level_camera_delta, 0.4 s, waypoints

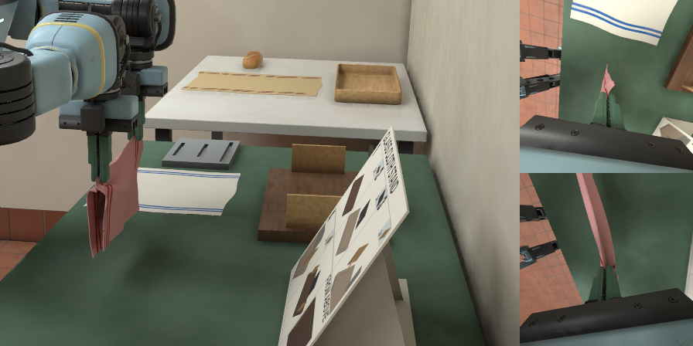R -236 388 1279, -1 100 1, 100 1 -9, 2. L -215 383 1516, 0 100 0, 100 0 -9, 3. Base. Camera 579, 1 29 96, 100 -3 0

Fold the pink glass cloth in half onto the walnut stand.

R500500500500500500502 L500500501500500500503 B502550501
